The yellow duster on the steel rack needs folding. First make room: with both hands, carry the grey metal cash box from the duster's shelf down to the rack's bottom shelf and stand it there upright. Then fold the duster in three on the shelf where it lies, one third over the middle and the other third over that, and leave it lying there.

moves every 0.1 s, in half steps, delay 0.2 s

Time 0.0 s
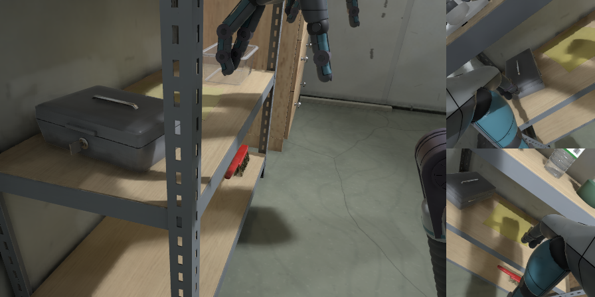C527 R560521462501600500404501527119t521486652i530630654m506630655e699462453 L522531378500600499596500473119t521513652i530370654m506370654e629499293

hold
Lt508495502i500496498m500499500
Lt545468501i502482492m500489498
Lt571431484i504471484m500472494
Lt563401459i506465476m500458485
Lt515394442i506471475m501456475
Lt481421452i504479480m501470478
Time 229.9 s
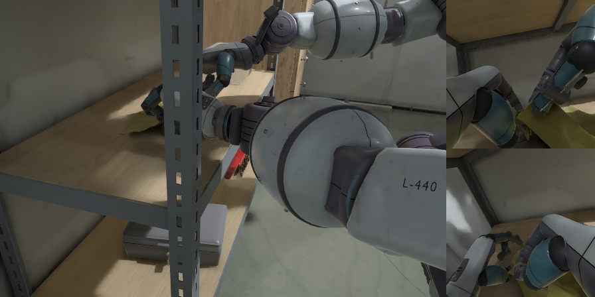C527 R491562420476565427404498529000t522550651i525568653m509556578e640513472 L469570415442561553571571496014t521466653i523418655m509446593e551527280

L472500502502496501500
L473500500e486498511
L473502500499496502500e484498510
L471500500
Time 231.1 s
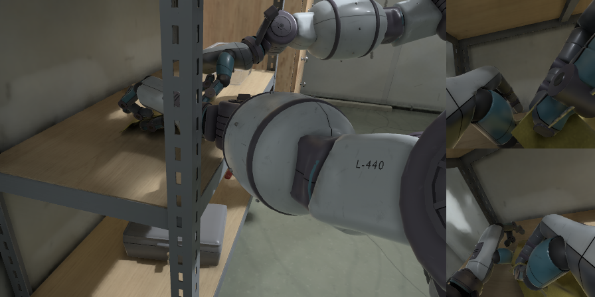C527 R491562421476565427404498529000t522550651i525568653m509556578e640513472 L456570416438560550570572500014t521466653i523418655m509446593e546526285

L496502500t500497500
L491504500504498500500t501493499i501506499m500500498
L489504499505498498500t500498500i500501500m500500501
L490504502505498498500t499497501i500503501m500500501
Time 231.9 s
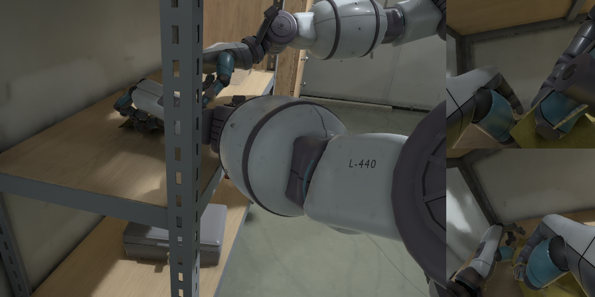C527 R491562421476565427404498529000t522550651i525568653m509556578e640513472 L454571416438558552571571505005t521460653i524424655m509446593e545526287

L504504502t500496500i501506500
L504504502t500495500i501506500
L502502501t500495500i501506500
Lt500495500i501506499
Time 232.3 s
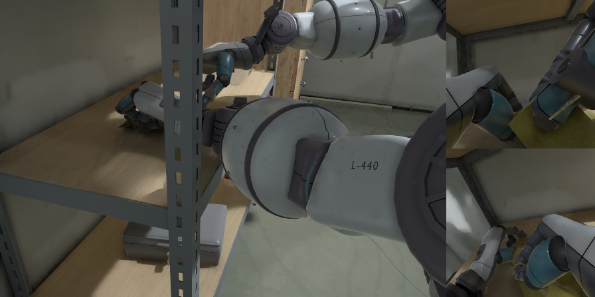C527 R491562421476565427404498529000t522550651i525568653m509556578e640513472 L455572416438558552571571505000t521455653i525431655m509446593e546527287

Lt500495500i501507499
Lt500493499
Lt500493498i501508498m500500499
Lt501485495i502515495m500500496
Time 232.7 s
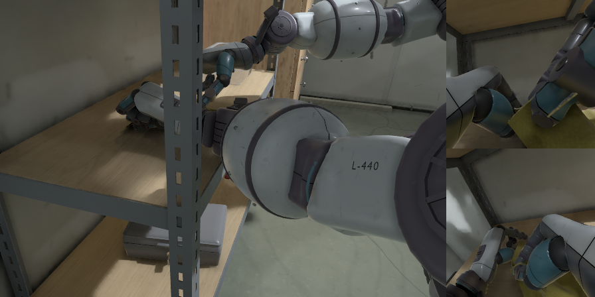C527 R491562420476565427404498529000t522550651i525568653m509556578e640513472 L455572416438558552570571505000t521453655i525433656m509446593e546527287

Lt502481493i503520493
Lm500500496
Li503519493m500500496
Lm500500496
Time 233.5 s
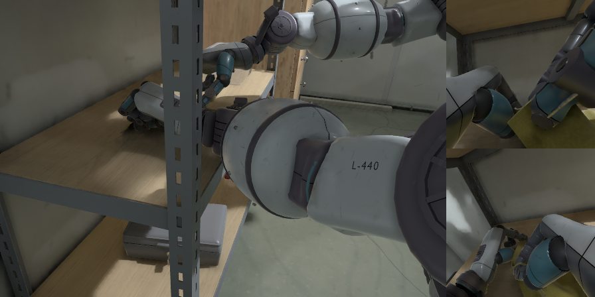C527 R491562420476565427404498529000t522550651i525568653m509556578e640513472 L455572416438558552570571505000t521455654i525435655m509446584e546527287

R503500504498494508500 L501490507502500496500m500499497
R504500506497492516500 L502484514501500494500
R505502507495490520500e493470543 L502478519502498492500i501512496
R506504512494490522500e501494507 L501476521503498490500t500488496
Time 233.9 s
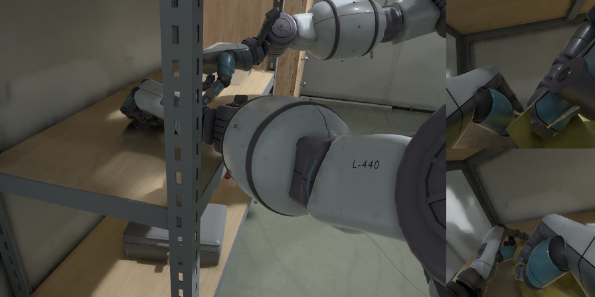C527 R491562421476563426404494526000t522550651i525568653m509556578e640512474 L455571417439559553572570505000t522453655i526433656m509445580e546527287

R505502513495490520500e512524461 L503476521503500490500i501513496
R508502511495492515500e514532447 L503480521502502492500t501488496m500500499
R508500511495494511500e511524459 L503480526t501487496
R506502514495498506500e508512479 L504486529499502497500i502513496
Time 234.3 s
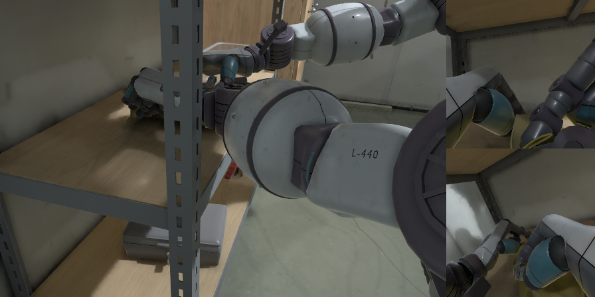C527 R492562423473557422404481520000t522550651i525568653m509556578e641511476 L456567422443562553576565506000t521453654i525433656m509445579e547527289

R506504514495500502500e506504492 L505488531499502497500t501486496e490500520
R506502514496500498500e506500496 L504488529501502498500i502514496e490498517
R506500512496500498500e504500495 L505490527501504498500t501485496
R505500509 L506496520
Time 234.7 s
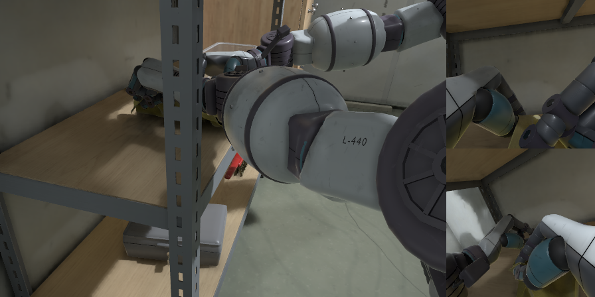C527 R494562426472553420404479520000t522550651i525568653m509556578e643514470 L457563428445563555577563505000t521454655i525433656m509445579e545527294

R504502506 L502496514t501485495i502515495
R503502504 L501498507
Li503516495
Lt502484495
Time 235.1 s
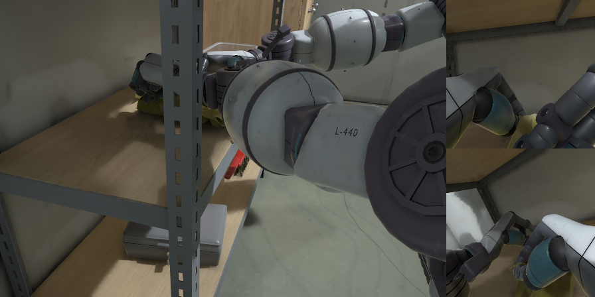C527 R494562427472552419404479520000t522550651i525568653m509556578e644514470 L458563432446563555578563504000t521453654i525433656m509445579e545527296

hold
Li502515495
Lt501482495i502516495
hold
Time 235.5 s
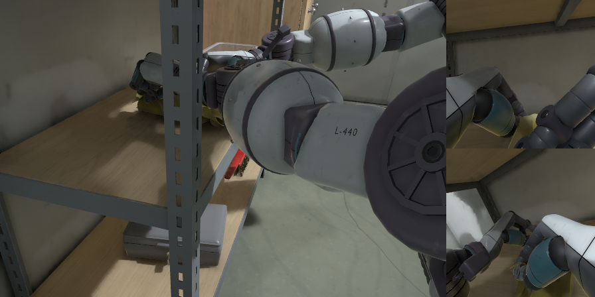C527 R494562428472552419404479520000t522550651i525568653m509556578e644514470 L458562432446563555578563504000t521454655i525434655m509445579e545527296

hold
hold
Lt502483494i503518494
Lt502482494i503519493
Rt502517494
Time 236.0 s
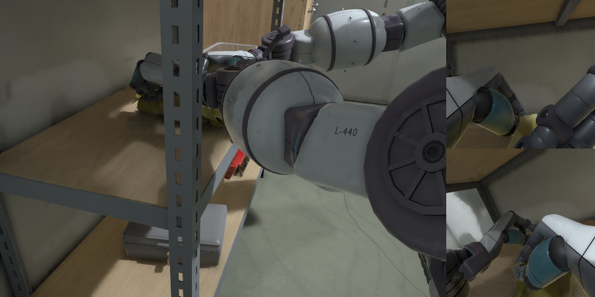C527 R494562428472552419404479520000t522550651i525568653m509556578e644514470 L458562432446563555578563504000t521453655i525433656m509445579e544527296

Lt501481494
hold
Ri503482493
hold
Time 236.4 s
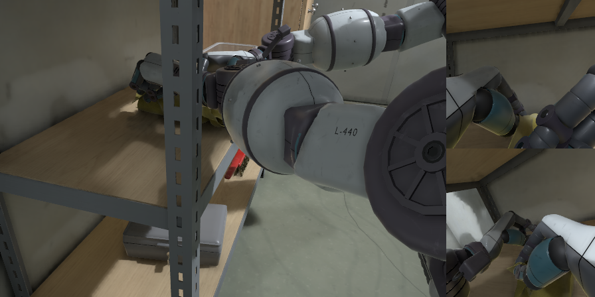C527 R494562427472552419404479520000t521550651i525568653m509556578e644514470 L458562432446563555578563504000t522453654i526433656m509445579e544527296

hold
Rt502517493i503481492 Li502519493
hold
hold
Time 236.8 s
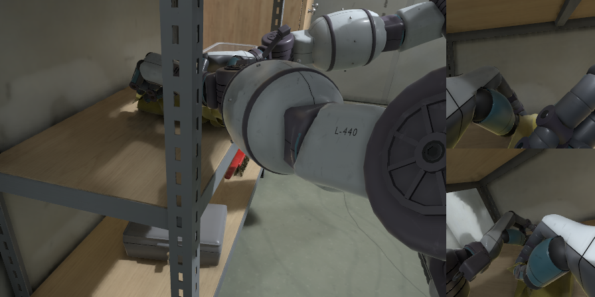C527 R494562427472552419404479520000t521550651i525568654m509556578e644514470 L458562432446563555578563504000t522453654i527433656m509445579e545527296

hold
hold
hold
Li501519493
hold
hold
hold
Lt502481493
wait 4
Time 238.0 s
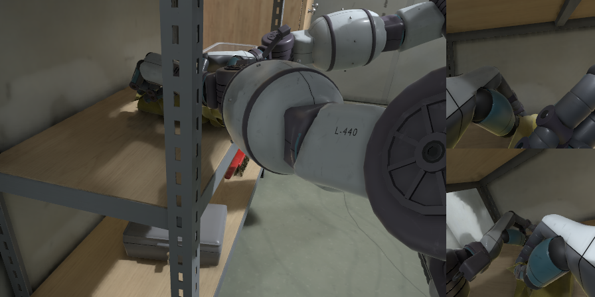C527 R494562427472552419404479520000t521551651i525568654m509556578e644514470 L458562432446563555578563504000t521454654i526434656m509445579e545527296

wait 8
L499500502
R503502504 L500500504497500501500
R503502508498500499500 L502502510496500500500
R506506516496500498500 L504504515491500500500
R507506523496502498500 L503504521487498498500
R508508526496502498500 L504504524485498499500
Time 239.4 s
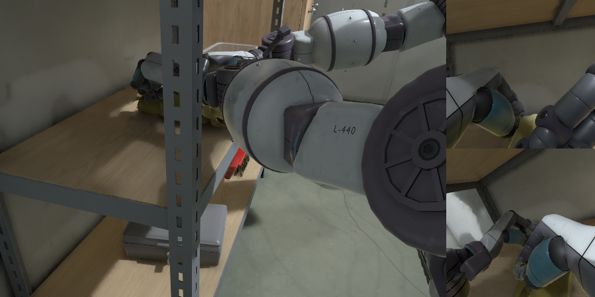C527 R495562428472552419404480520000t521551651i525568654m509556578e644514470 L458563433446565554578563503000t521454654i526434656m509445579e544527297

R508508526496502500500 L507504528483498498500
R508514524493502501500 L506506525482500500500
R507516523488502501500 L504508524480500499500
R507520519486502502500 L504512520480500499500e489496528
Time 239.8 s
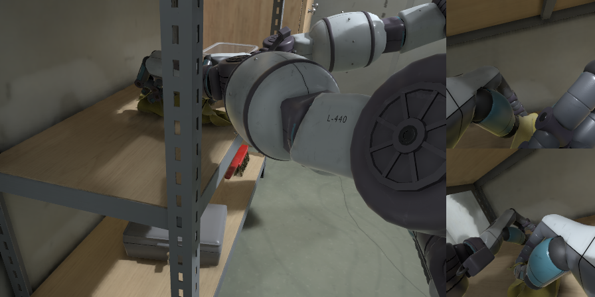C527 R496564435471549418404481523000t521551651i525568654m509556578e645515468 L459564438446571545578562496000t521454654i526434656m509445579e544527304

R507522519483504503500 L503514517478500500500e487496527
R506524514480504504500 L503514517478500500500e489496528
R505522513480504504500 L503512517480500499500
R504516511485504504500 L503512512485500499500
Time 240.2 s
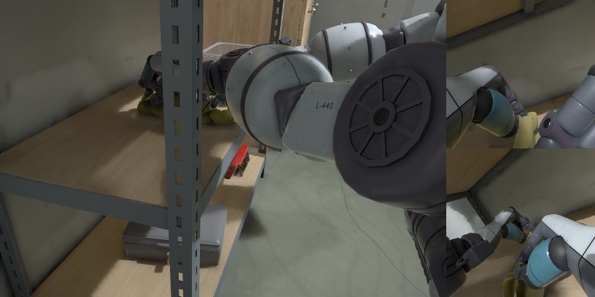C527 R498568438468538413405483527000t521551651i525568654m509556578e644519460 L460567441446577534578561486000t521454654i526434656m509445579e542527309

R504512506490502502500 L501508507489500499500
L500502504494498499500
hold
hold
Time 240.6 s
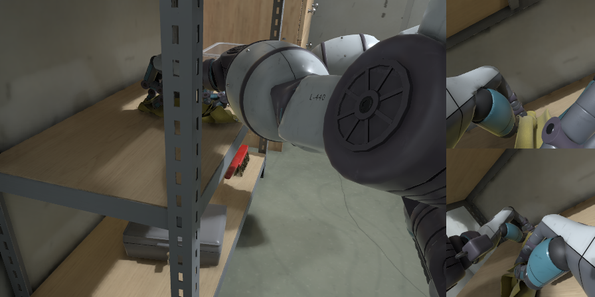C527 R498570440466530411406483530000t521551651i525568654m509556578e643522455 L460569443446579528578560481000t521454654i526434656m509445579e541526312

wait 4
Rt503515494i503483493m500500501
R503500499t502505498i501492497m500498504
R505500498t501493501i499504500m500500507
R507500499t501489502i499509501m500500512
R509500500t501488502i499509501m500500510
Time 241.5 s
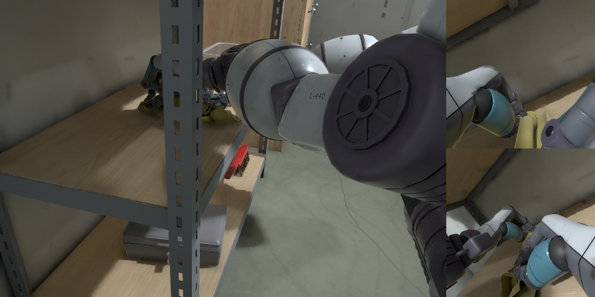C527 R498570440466530411406483530000t521550651i525569654m509555580e642522455 L460569443446580527578559481000t521454654i526434656m509445579e542526313

R512500499t500492501
R516500499t500498501i500502501
R519500498m500500501
R520500496t500501500i500499500
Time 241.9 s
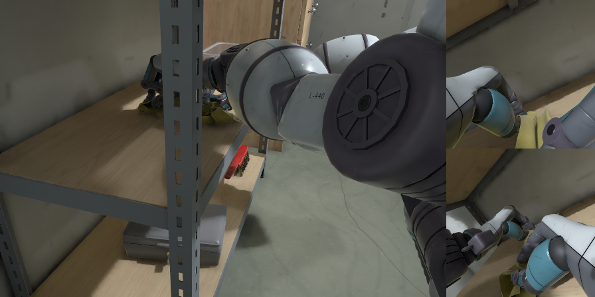C527 R500570439466531411406483530007t521538653i524578655m509554592e644521455 L460569443446580527578559482000t521454654i526434656m509445579e541526313

R520500496
R521500497
R521500499e519492502
R521500497
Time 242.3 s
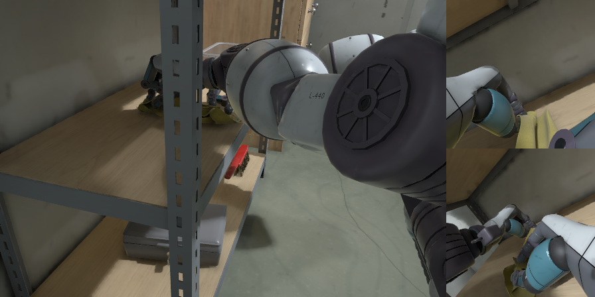C527 R504570439466531411406483530007t522539653i524578655m509554592e648521454 L460569443446580527578559482000t521454654i526434656m509445579e541526313

R521500499t500498500i500502500
R520496501503500499500t500495500i499505500
R519492507504500500500t500494500i499506500
R521488517508500497500t500496500
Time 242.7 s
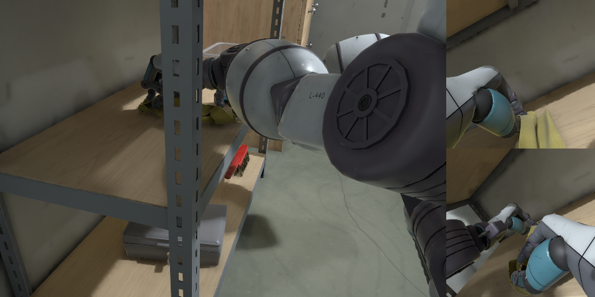C527 R509570438466531411406483530008t521538653i524578655m509554592e653519454 L460569443446580527578559482000t521454654i526434656m509445579e542526313

R520484527513500495500
R517480535518500495500
R517480533516500494500
R514484527512500497500
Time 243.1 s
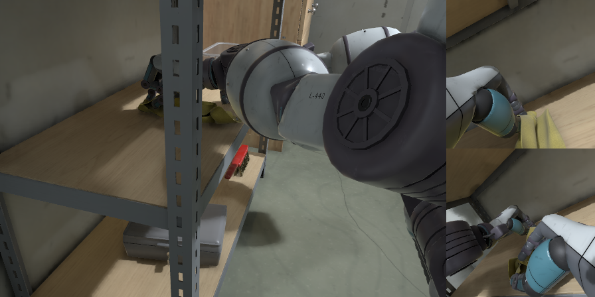C527 R512568442466537413406483529015t521533653i523583655m509554593e657515458 L460569443446580527578559482000t521454654i526434656m509445579e542526313

R508488520510500498500
R505496509
hold
hold
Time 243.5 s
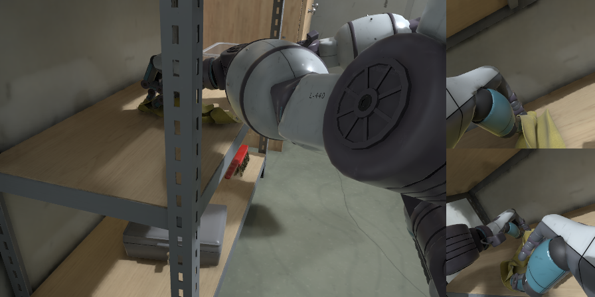C527 R515565448467547418405483528015t521533653i523583655m509554593e661510465 L460569443446580527578559482000t521454654i526434656m509445579e542526313

R500500500
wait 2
Lt501481494i501517494
L499500502500502500500t501491497i500506497m500501504
L496498503503502499500t501507499i498490500m500499509
L494496504t501515499i498481500m500501512
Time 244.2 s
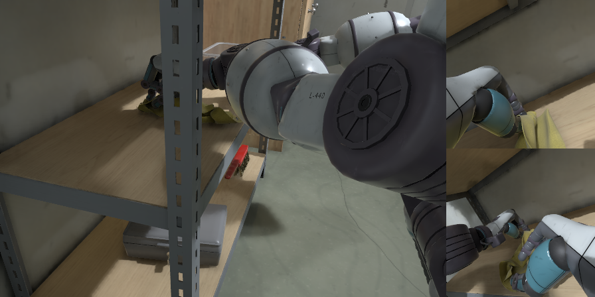C527 R515565448467547418405483528015t521533653i523583655m509554593e661510465 L460569443446580527578559481000t520454654i525434655m509445579e542526313

L494494504504500500500t501516499i497478500m500501510
L494494504t500511500i498486499m500501506
L495496502502502501500t500504500i499496499
L494496504504502502500
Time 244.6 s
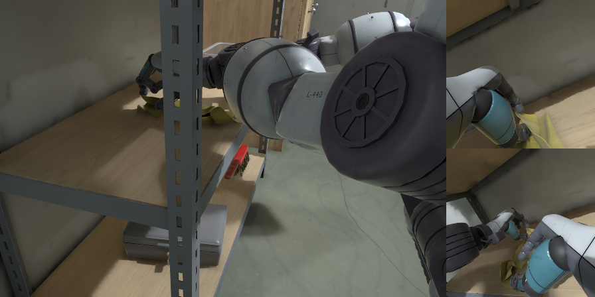C527 R515565448467547418405483528015t521533653i523583655m509554593e661510465 L459568444446579529578560482018t521469653i523414655m509446592e541526313

L496496505506502501500
L496496509507502499500
L496498513510504498500
L495500520514506498500
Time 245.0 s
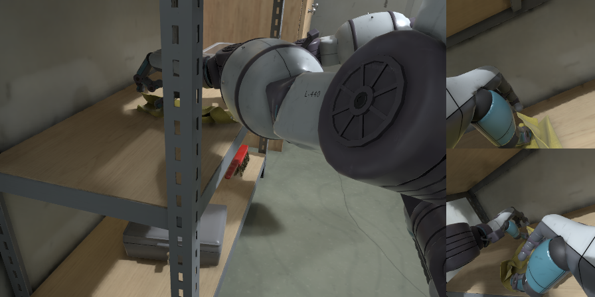C527 R515565448467547418405483528015t521533653i523583655m509554593e661510465 L458567445446578532578560483019t521470653i522415654m509446593e540526313

L495500520516506499500
L495498520516504499500e493496505
L497498521517504497500
L499498521517506497500
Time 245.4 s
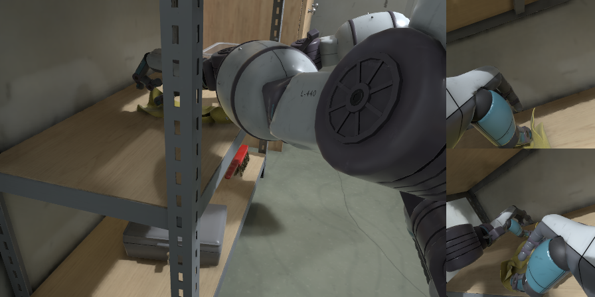C527 R515565448467547418405483528015t521533653i523583655m509554593e661510465 L457567449448575541578561486019t521470653i523415654m509446593e540526314

L501492516512504499500
L506484512509502500500
L513474506
L516474499
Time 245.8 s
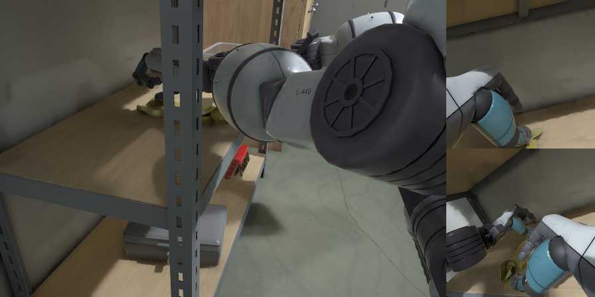C527 R515565448468547418405483528015t521533653i523583655m509554593e661510465 L457565453450571550578562491019t521470653i523415654m509446593e539525315

L512476497
L510484498
L504490500
hold
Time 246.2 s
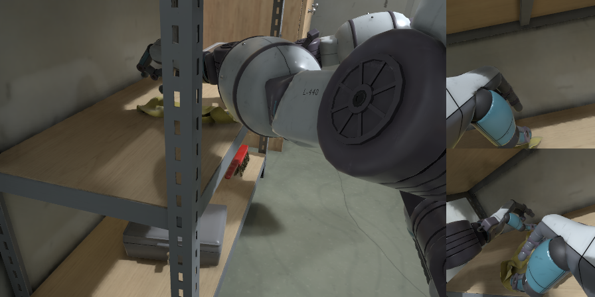C527 R515565448467546418405483528015t521533653i523583655m509554593e661510465 L459560453451570551578562491019t521470653i523415654m509446593e540526314

hold
hold
R497500496501500503500t500498500i500502500 L495504496503498495500
R492500494500498504500 L488506492505496489500e495500496
R484500488499498511500t500498500 L480510486509492482500e497500496
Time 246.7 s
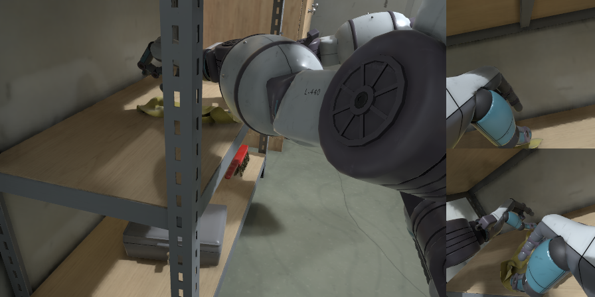C527 R515565448467547418406482527016t521533653i523584655m509554593e661510464 L460560453451571551579561492019t521470653i523415654m509446593e541526314

R477500484500498513500 L472514480511488477500e499500497
R474502481501498516500 L473518478512488475500
R473502482501496516500 L475516479511488477500
R474502481500496518500e466528468 L483514485508492484500
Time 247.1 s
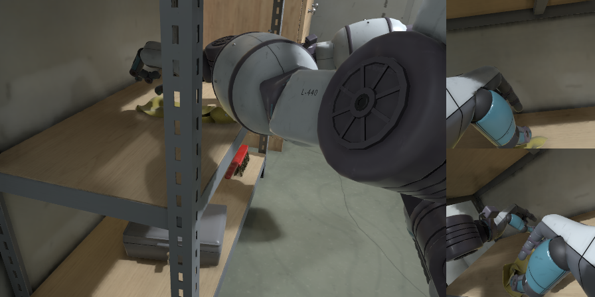C527 R511565445465544417407474526018t521531653i523585655m509554593e657515458 L455563449458573554587549502019t521470653i523415654m509446593e541526313

R474500481500496518500 L488512492503496490500
R474502481501498516500 L495512497500498496500
R474502481501498516500 L498510499
R480500486500498513500 L502508501
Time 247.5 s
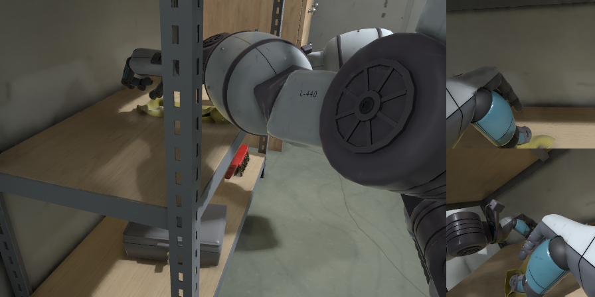C527 R506565441462540416410464523018t521531653i523585655m509554593e652520453 L453565447462575555591541507019t521470653i523415654m509446593e541526313

R486502491500498509500 L502504501
hold
hold
R500500500 L500500500
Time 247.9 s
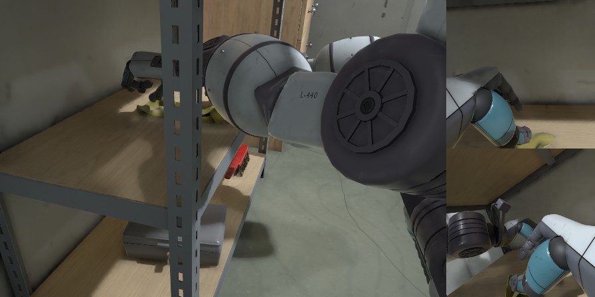C527 R502565438460537416413456522018t521531653i523585655m509554593e646524447 L453567447462575555591541507019t521470653i523415654m509446593e541526314

hold
L500502500
L500506500
L500512500
L500514500
L500514500
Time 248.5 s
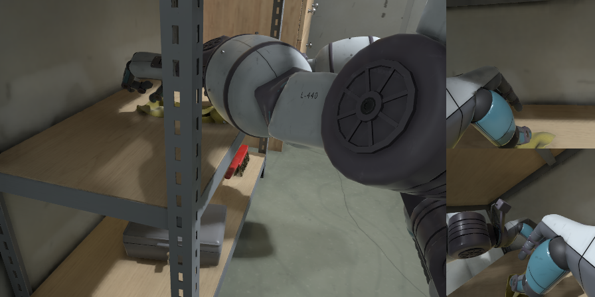C527 R502565438460537416413456522018t521531653i523585655m509554593e646524447 L453567447462575555591541507019t521470653i523415654m509446593e542526314

L500510500
L500506500
L500504500
L500504500
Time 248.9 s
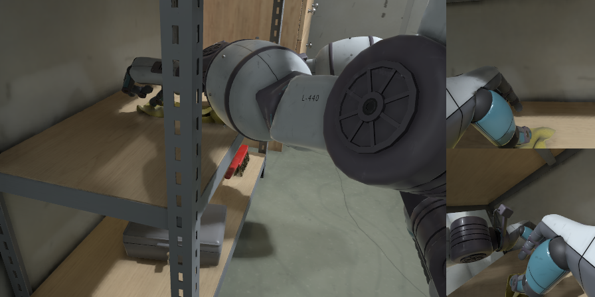C527 R502565438460537416413456522018t521531653i523585655m509554593e646524448 L453570447462575555591541507019t521470653i523415654m509446593e542527315

hold
hold
hold
hold
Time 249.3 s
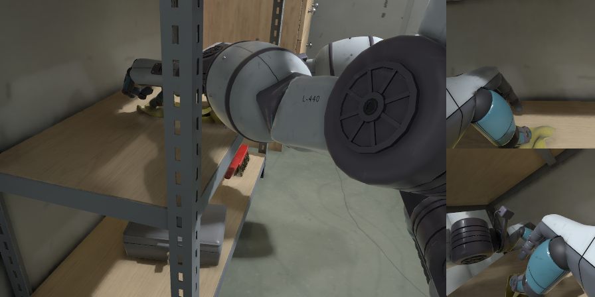C527 R502565438460537416413456522018t521531653i523585655m509554593e646524448 L453571447462575555591541507019t521470653i523415654m509446593e542527315

L500502500
L500504500
L500504500
L500504500
L500504500
L500504500
Lt499500500
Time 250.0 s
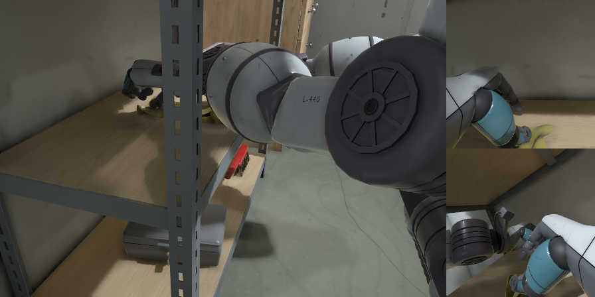C527 R502565438460537416413456522018t521531653i523585655m509554593e646524448 L453571447462575555591541507018t522469653i523415654m509446593e543527315

hold
Lt499501500
hold
R499502497
R496504494501498498500 Lt498502500
R492508489502494496500 L498504499
R485510486503490495500
R482512482503490495500
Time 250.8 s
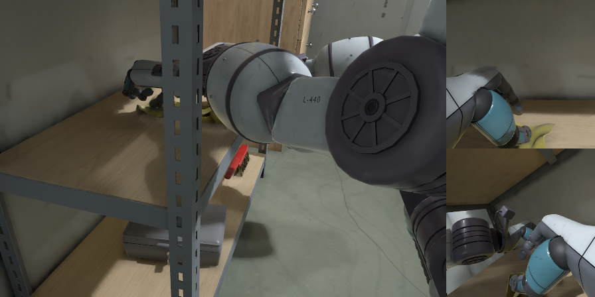C527 R502566437461537416412457521018t521531653i523585655m509554593e646524448 L453571447462575555591541507018t522468653i523415654m509446593e543527315

R482510482503492495500
R485508484502494496500 Lt498503501
R485504486504496497500 L500504500
R485504486 Lt497503501
